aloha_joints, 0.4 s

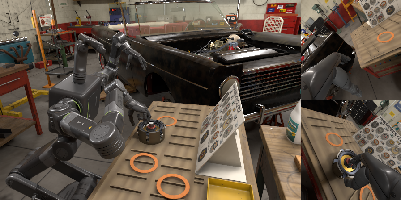R joints 106 40 -69 140 -108 95 -104, 384 -76 110, 0 0 -100, 94 35 0, 41, tips 15 18 124, 24 74 125, 6 75 125, -10 40 66, -21 39 60. L joints -1 84 79 124 103 -115 31, 291 412 252, 0 0 -100, -100 0 0, 96, tips 15 12 123, 21 -106 124, 4 -106 125, -13 -107 122, -28 -104 102. Torso joints 146. Base. Camera 556 -1014 642, -11 91 -40, 99 11 -3
[-0.012, 1.464, 1.374, 2.166, 1.804, -2.012, 0.548, 1.00, 0.015, 0.012, 0.123, 0.021, -0.106, 0.124, 0.004, -0.106, 0.125, -0.013, -0.107, 0.122, -0.028, -0.104, 0.102, 1.846, 0.695, -1.207, 2.439, -1.878, 1.662, -1.816, 0.43, 0.015, 0.018, 0.124, 0.024, 0.074, 0.125, 0.006, 0.075, 0.125, -0.010, 0.040, 0.066, -0.021, 0.039, 0.060, 0.146, 0.000, 0.000, 0.000]

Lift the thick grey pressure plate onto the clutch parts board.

[-0.012, 1.464, 1.374, 2.166, 1.804, -2.012, 0.548, 1.00, 0.015, 0.012, 0.123, 0.021, -0.106, 0.124, 0.004, -0.106, 0.125, -0.013, -0.107, 0.122, -0.028, -0.104, 0.102, 1.837, 0.700, -1.214, 2.444, -1.891, 1.657, -1.817, 0.42, 0.015, 0.019, 0.124, 0.024, 0.074, 0.125, 0.006, 0.075, 0.125, -0.010, 0.040, 0.066, -0.021, 0.039, 0.059, 0.146, 0.000, 0.000, 0.000]
